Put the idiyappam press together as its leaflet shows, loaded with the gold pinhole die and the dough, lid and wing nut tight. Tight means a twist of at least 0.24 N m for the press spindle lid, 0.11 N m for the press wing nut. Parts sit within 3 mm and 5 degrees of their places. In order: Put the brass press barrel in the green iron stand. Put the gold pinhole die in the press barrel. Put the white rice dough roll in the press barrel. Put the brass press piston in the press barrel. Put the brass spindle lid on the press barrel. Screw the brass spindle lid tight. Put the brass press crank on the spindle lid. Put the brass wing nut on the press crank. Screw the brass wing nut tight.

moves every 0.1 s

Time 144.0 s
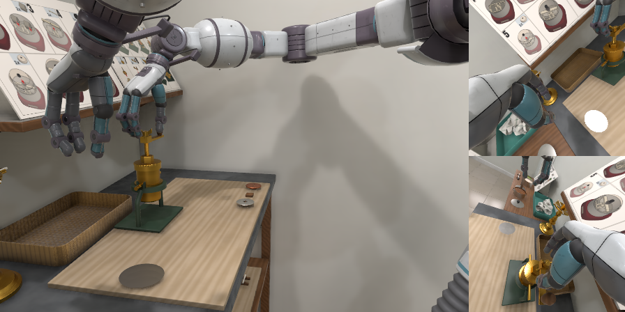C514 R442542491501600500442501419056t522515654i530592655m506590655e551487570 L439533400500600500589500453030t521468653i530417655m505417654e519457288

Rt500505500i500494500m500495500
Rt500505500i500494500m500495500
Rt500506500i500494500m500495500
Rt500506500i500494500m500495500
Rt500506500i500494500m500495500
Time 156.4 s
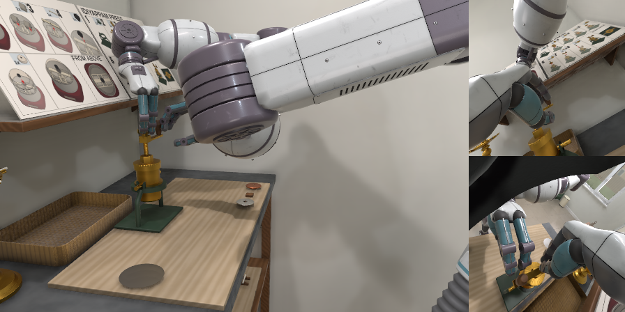C514 R443542491501600500540500408000t524544654i529562654m506567651e530490553 L457548506421554528551584482030t521468653i530417655m505417654e499511375

R499501499500496500500 L495500502e503511497
R499501499500496499500 L494501502e504513497
R499501499500497499500 L494500502e503509498
L495500501
L496500501
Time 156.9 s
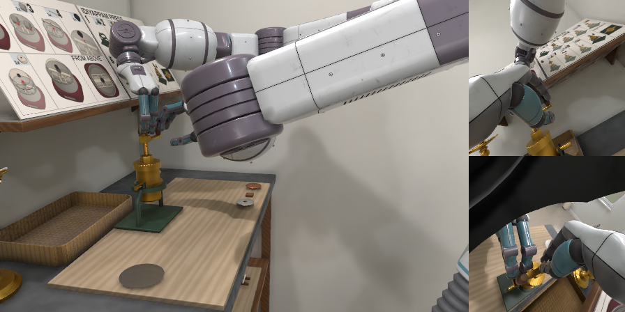C514 R443541491501600500545500410000t524544654i529561654m506568651e529490551 L455548507421554528551584482030t521468653i530417655m505418654e501516374

L496501501m501499501
L496500501
Lm501498501
R499500500 L500501500
Lm500497501
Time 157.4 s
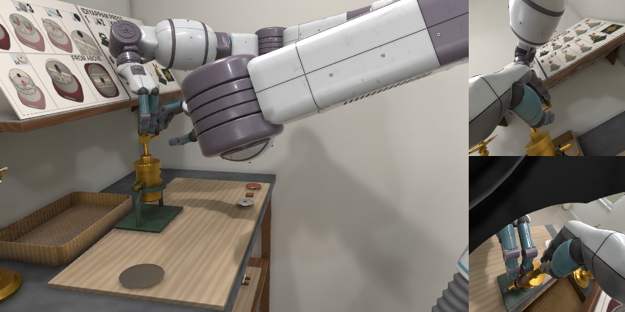C514 R443541491501600500545500411000t523544654i529561654m506568651e529490551 L454548507421554528551584482030t521468653i530417655m506418654e501516374

hold
Lm499498501
hold
Lm500498501
R500501499500502500500 Lm500498500
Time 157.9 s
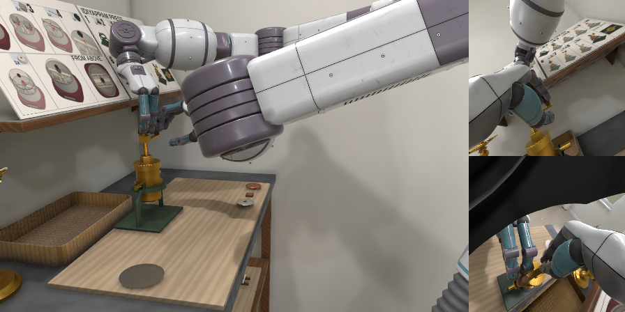C514 R443541491501600500545500411000t522544654i529561654m506568651e529490551 L454548507421554528551584482030t521468653i530417655m506417655e501516374

R500501499500508500500
R500501499500513500500
R500501500500516500500t497528489i499474486m501496498 L500500501
R499501500500518500500
R499501500500520500500
